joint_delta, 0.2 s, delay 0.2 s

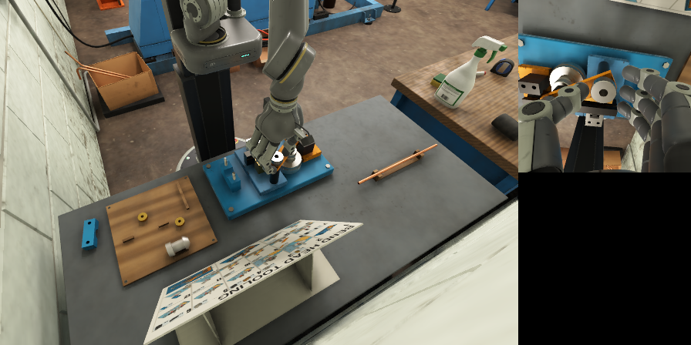R joints -35 35 -46 106 15 61 41, 583 -17 174, 0 -1 -100, 10 -99 1, 44, tips 0 -34 176, 30 32 178, 0 32 178, -30 32 178. Torso joints 840. Base. Camera 967 -287 729, -51 29 -81, 47 88 2

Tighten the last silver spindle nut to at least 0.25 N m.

R601456636498408465081499t500500500i500500500m500499499r500500500 B500500500
